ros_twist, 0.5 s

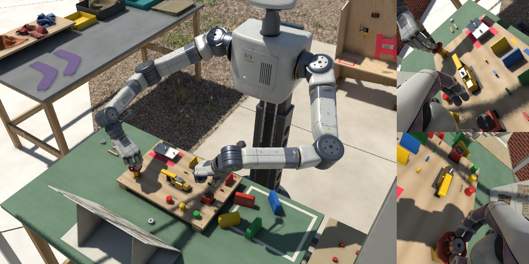R 607 -294 961, 0 -1 -100, 15 99 -1, 25, tips 15 27 124, 23 67 125, 6 67 125, -10 41 65, -21 39 59. L 550 30 992, 0 -1 -100, 0 100 -1, 41, tips 15 -19 124, 24 -75 126, 7 -74 125, -10 -40 66, -22 -39 60. Base. Camera 1294 532 2013, -61 -44 -65, -57 82 -3

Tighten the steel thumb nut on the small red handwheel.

right_twist: {linear: {x: 0.001, y: -0.001, z: -0.003}, angular: {x: 0.01, y: 0.01, z: 1.44}}
right_gripper: {position: 0.025}
right_thumb: {thumb_x: 0.000, thumb_y: 0.000, thumb_z: 0.000}
right_index: {index_x: 0.000, index_y: 0.000, index_z: 0.000}
right_middle: {middle_x: 0.000, middle_y: 0.000, middle_z: 0.000}
right_ring: {ring_x: 0.000, ring_y: 0.000, ring_z: 0.000}
right_little: {little_x: 0.000, little_y: 0.000, little_z: 0.000}
left_twist: {linear: {x: 0.000, y: 0.000, z: 0.000}, angular: {x: 0.00, y: 0.00, z: 0.00}}
left_gripper: {position: 0.041}
left_thumb: {thumb_x: 0.000, thumb_y: 0.000, thumb_z: 0.000}
left_index: {index_x: 0.000, index_y: 0.000, index_z: 0.000}
left_middle: {middle_x: 0.000, middle_y: 0.000, middle_z: 0.000}
left_ring: {ring_x: 0.000, ring_y: 0.000, ring_z: 0.000}
left_little: {little_x: 0.000, little_y: 0.000, little_z: 0.000}
cmd_vel: {linear: {x: 0.000, y: 0.000}, angular: {z: 0.000}}
